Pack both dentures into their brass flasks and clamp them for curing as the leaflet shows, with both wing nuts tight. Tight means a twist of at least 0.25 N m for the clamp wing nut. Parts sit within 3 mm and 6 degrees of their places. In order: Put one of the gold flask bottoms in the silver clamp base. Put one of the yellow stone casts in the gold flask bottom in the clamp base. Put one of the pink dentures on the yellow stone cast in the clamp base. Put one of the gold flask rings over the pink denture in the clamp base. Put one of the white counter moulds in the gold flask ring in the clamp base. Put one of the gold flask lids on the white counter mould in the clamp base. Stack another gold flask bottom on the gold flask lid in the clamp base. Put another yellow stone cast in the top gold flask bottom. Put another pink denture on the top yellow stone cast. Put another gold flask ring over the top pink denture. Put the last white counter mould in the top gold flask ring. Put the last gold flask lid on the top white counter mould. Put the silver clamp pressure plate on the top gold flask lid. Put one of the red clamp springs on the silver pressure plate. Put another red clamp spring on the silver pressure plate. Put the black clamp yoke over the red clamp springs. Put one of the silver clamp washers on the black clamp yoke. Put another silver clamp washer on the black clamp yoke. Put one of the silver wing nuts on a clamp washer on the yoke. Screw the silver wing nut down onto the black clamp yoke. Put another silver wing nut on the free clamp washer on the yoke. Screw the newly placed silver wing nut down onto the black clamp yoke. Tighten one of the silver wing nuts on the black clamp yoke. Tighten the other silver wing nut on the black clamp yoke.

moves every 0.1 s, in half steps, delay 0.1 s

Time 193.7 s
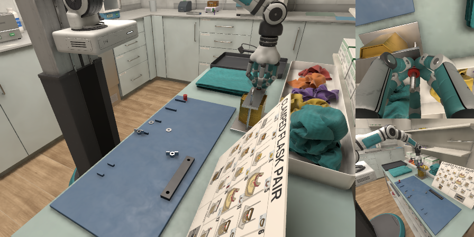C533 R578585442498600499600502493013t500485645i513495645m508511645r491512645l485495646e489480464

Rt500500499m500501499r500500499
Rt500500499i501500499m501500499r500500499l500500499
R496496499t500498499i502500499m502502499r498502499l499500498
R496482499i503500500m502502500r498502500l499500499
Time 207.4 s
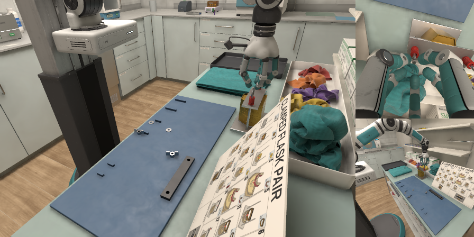C533 R562570412500600500594500534028t500478647i521493646m513518647r487518647l479493647e478466451

hold
Rt500497501i504499502m502503501r498503501l495499501
Rt500481505i524492507m511516505r488516505l475492506
Rt500460506i560481502m526535506r474536506l440481501
Rt500445501i576475489m532544501r465547500l424475488
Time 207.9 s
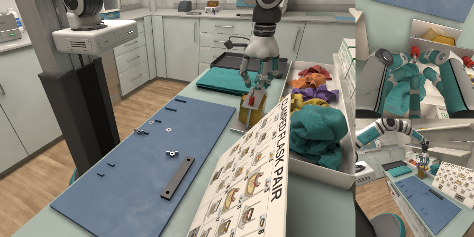C533 R562570412500600500594500534037t500473649i527491649m515521648r485521648l473491649e478466451

Rt500452495i569478477m530541495r470541495l431478477
Rt500468493
Rt500484495m510514495
Ri508498493l493498494
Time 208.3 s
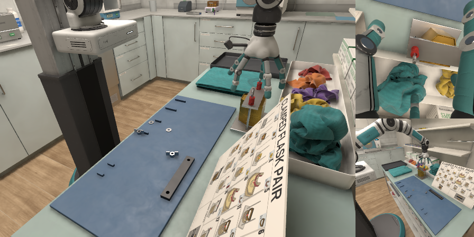C533 R562570412500600500594500534152t500415648i605466636m549567649r450568648l394466635e478466451

Ri503499497l497499497
Rt500501500
R489496504500502500500t500510500m498497500r502497500
R476492513500504500500t500513500m496494500r504494500
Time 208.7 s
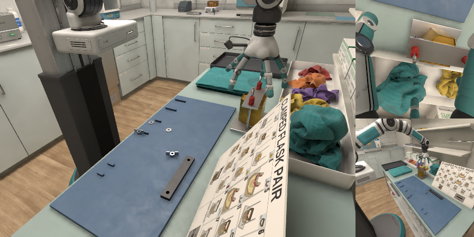C533 R562570412500600500594500534158t500409646i612464629m553573646r448572647l387464629e478466451

R450484526500510500500t500512500m494492500r506492500
R422478539500516498500t500509500m494491500r506492500
R399474550500520498500t500507500m493491500r506492500
R386472554502522500500t500505500m493491500r507491500
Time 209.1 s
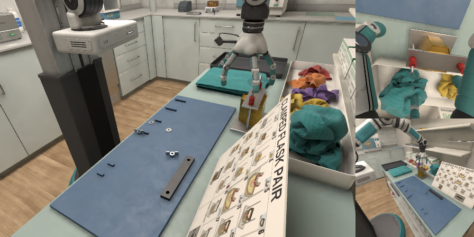C533 R553567417500600499596500527141t500423647i613464629m547564647r453564647l387464629e471454454

R389482539502524502500t500504500m493491500r507491500
R400500509500524502500t500505500m493491500r507491500
R417524469500524502500t500506500m493491500r506491500
R434544429502526502500t500507500m493491500r507491500
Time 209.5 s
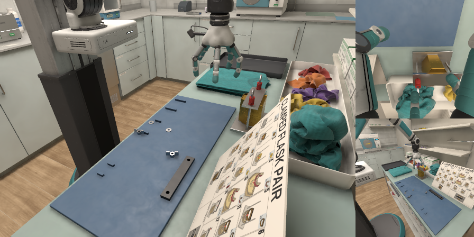C533 R530564425501600499599499510119t500430647i613464629m539554647r461554647l387464629e457439460

R447560404502526502500t500508500m493490500r507491500
R456564394500524502500t500508500m493490500r507491500
R457564392498522500500t500508500m493490500r507490500
R457564392498522500500t500508500m493490496r507490496
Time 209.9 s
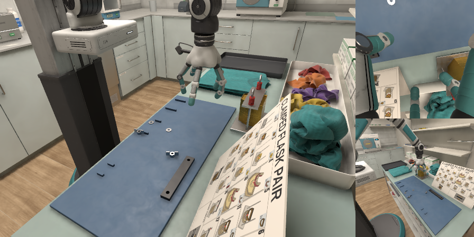C533 R518576407500600501600500492095t500439647i613464629m531543647r469543647l387464629e457444449

R458564394500522500500t500509500m493490492r507490492
R460564394498524500500t500510500m493491489r507491489
R459564392498524498500t500511498m494492489r506492489
R458566394498522498500t500511495m495492493r506492493
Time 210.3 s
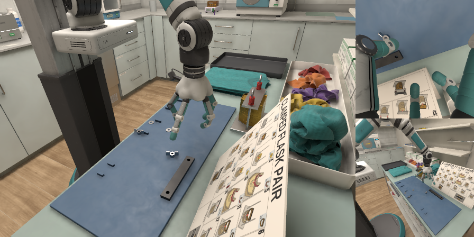C533 R509590383500600501597501475068t500449647i613464629m522530640r478531640l387464629e458456434

R461560402498522500500t500511491m498497497r503496497
R466552415498520500500t500511489m498497499r502496499
R473540434498514500500t500510490
R482526457498508498500t500508497m498497499r502497499l501500501
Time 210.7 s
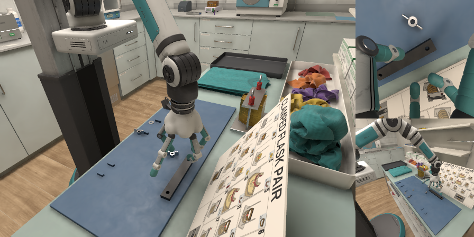C533 R501604362500600501591501459048t500464638i613464629m518524633r483524633l387464629e456470420

R492512477498504498500t500506499i496501504m495493495r505493495l504501504
Rt500497502i500499500m499500500r500500499l500499500
Rt500499498i501500500m501501501r499502501l500500499
Rt500502498m501502502r498502502
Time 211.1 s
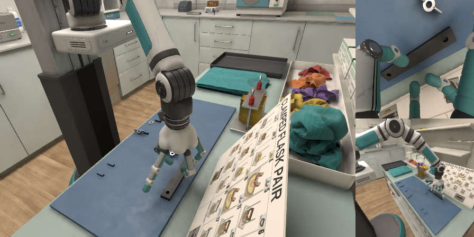C533 R499608356500600500590500456035t500471634i611464630m514519630r486519630l389464631e455476417

Rt500503498i501500499m501502501r499502501l499500499
Rm501501500
hold
hold
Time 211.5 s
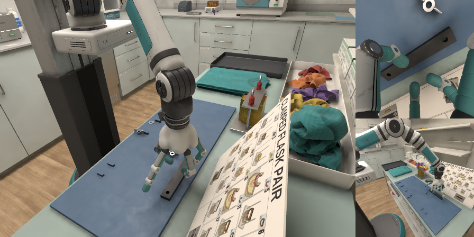C533 R499608356500600500590500456039t500472632i613463629m516523632r484523632l387463629e455476417

hold
R498512502
R498528502
R498540502
R500542500
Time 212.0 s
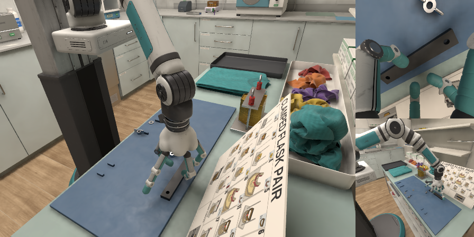C533 R499611356500600500590500456040t500472632i613463629m517523632r484523632l387463629e455478416

R498534502
R498520502t500502500m499499500r501499500
R500506500t500505500m497496500r503496500
R498502502t500508500m495493500r505493500
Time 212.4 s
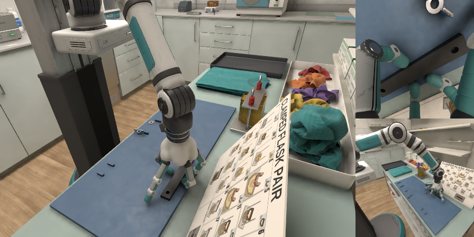C533 R499618356500600500590500456039t500472632i613463629m516523632r484523632l387463629e456483415

R498500502t500504500m494492500r506492500
Rt500499500m497496500r503496500
Rt500503497i499500501m499497497r501498497l501500501
Rt500512492i496501504m495493493r504493493l505502504
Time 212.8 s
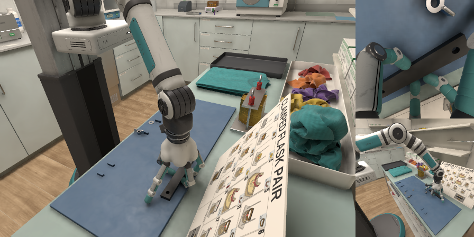C533 R499618356500600500590500456028t500476633i613463629m512518634r488518634l387463629e457484415

Rt500518487i494502505m492487488r508488488l506502505
R498498502500502500500t500518486i494502505m491485487r509486488l506502505
Rt500518487i494502505r508484488l506502505
Ri494502505m492484487l506502505
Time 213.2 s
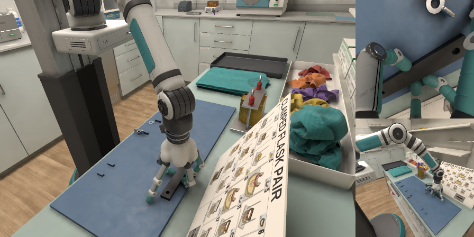C533 R499619356500600500589500455026t500478632i608465633m511518632r490519632l392465633e457484414

Rl506502505
R498496502t500518486i494502505m494483488r506483488l506502505
R498494502
R498490500
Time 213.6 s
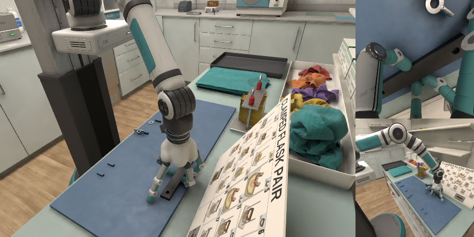C533 R499619356500600500589500455026t500478632i607465635m509518632r490518632l393466634e457484415

R500484500i494502505m496483488r505483488l506501505
R500478500l506501505
R500472502r504482488
R498468502
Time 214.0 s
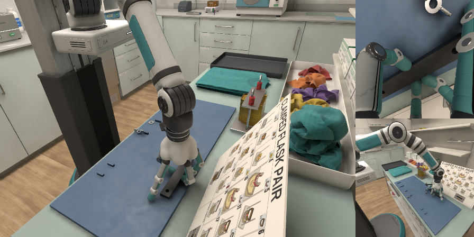C533 R499616356500600500589500455025t500478632i601467639m509518632r491518632l398467639e456482415

R498466500t500519485i499500501m497482488r503482487l501501501
R498470500l502501501
R500474500
R498482502t500518486m498482489l501500500
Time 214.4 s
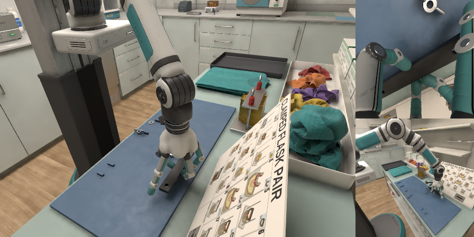C533 R499611356500600500589500455025t500478632i600467640m509518632r490518632l401468641e455478416

Rm499482489r502482488l502500501
Rl503501502
hold
hold
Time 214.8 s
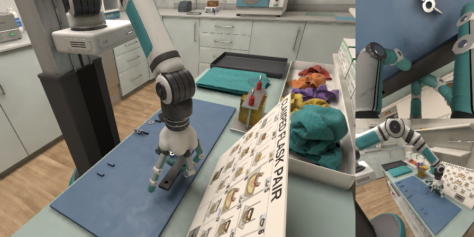C533 R499609356500600500589500455025t500478632i598468641m509518632r490518632l404469642e455476416

R510488512m500483489r500482488l501500500
R523480524
R538470542m501483489
R551462553r500482489l502501501
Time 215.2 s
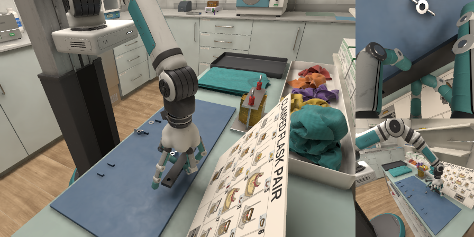C533 R501607358500600500589500455025t500478633i598468641m509518632r490518632l407470643e456475418

R561454562
R561454564m502482490r499482489l503501501
R561456564
R563456563m503482490r498482489l502501501
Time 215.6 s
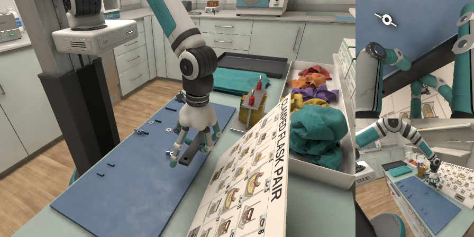C533 R513599370500600500589500455025t500478633i598468641m509518632r490518632l408470644e461468426

R563456563500502500500
R563454563
R561454564
R561454562502500498500
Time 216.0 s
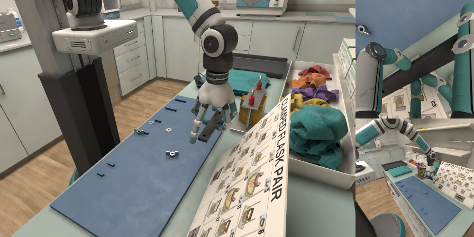C533 R527591384500600500589500454025t500478633i598468641m510517632r490517632l410471645e466464435

R561456562m504483490r497482489l501500500
R561456564
R561454564
R561456562500502500500
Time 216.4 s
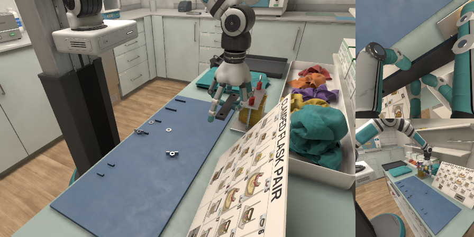C533 R541582397501600500589499454026t500477633i598468641m511517632r489517632l411471645e470461443

R561460564
R563462565
R565468565500500498500m504483491
R565476565
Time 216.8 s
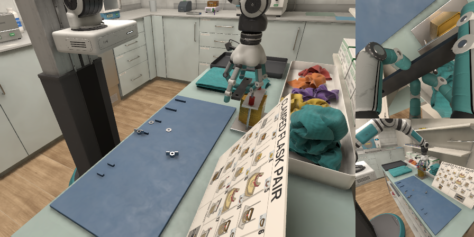C533 R555573411500600500588500453026t500477633i598468641m511517632r489517632l411471645e474461451

R561486562
R553496555
R535508536t500519484r497482490
R516512517
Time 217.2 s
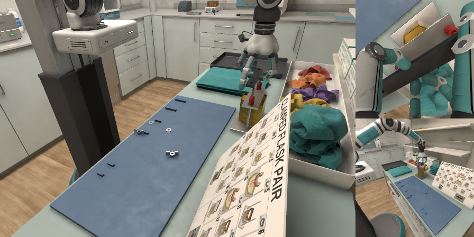C533 R568571424501600499588499453026t500477633i598468641m511517632r489517632l411471645e480466457

R503506506
R498500500
hold
hold
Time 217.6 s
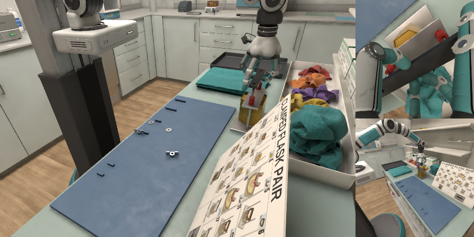C533 R571573427501600499588499453026t500477633i598468641m512516633r488516633l411471645e482468458

hold
Rt500520483m504483491r496483489
R497494496
R495494495
R495496497500502500500
hold
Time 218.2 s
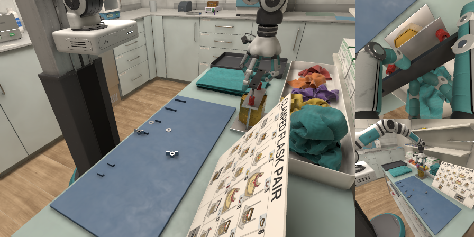C533 R571573426501600500588499453027t500476634i598468641m513516633r487516632l411471645e482468458

hold
hold
R500496498499498496500t500521482r499483490
R502498498499498494500
R500500498
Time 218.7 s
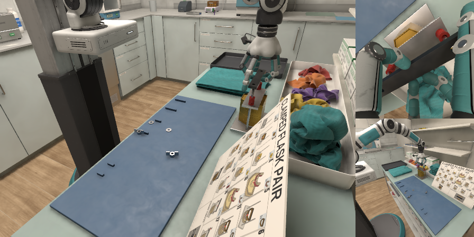C533 R571573426502600499588498453027t500476634i598468641m513516633r486516632l411471645e482468458

R498504500
R496506501
R496504499
R496504499
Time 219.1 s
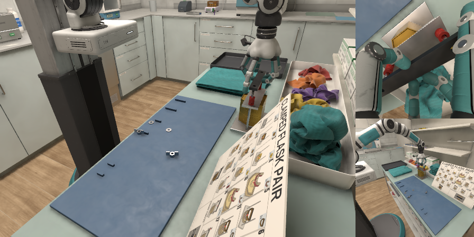C533 R571575426504600499588496453027t500476634i598468641m513516633r486516632l411471645e482468458

R498502498
R498500498
hold
hold
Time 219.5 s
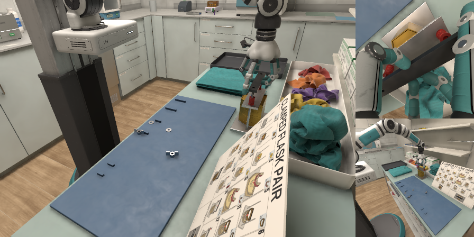C533 R571576426503600499588496453027t500476634i598468641m513516633r486516632l411471645e482469457

R498512500
R498526500
R498528498
R496520499t500517487m499488493r502488493
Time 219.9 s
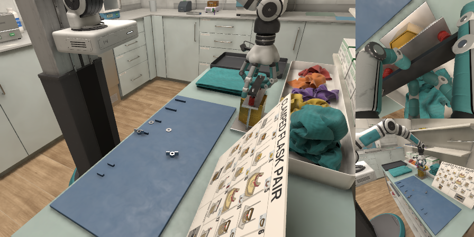C533 R571580426503600499588496453027t500476634i598468641m513516633r486516632l411471645e483471457

R496510499t500506496i501500500m500496498r500495498
R498504498t500499500m501500500r499500500
Rm501501500r499501500
Rt500499500
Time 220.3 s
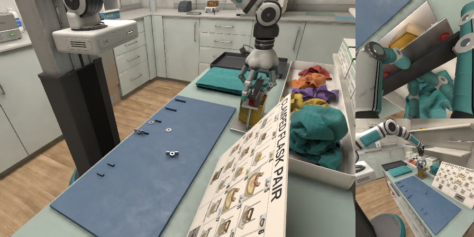C533 R571583426504600499588496453028t500475634i598468641m513516633r486516633l411471645e483472457

R496498501t500499500i499500501m501501500r499502500
R496494501t500497500m502503500r498503500
R498476498500500502500t500495499i504498497m504506500r497505500l492497496
R498458498501500504500t500497499i508498494m503505499r498504500l487496492
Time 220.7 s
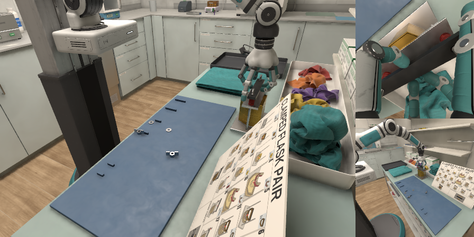C533 R571582426503600499588497453033t500473634i598468641m515518633r485519633l411471645e483472457

R498452498501500504500t500499499i509497493r499503500l487496492
R498458500503500504500i507498495m500501500l487496491
R498474500t500501500i510497491l490497493
R498490498500500502500t500501500i507498493
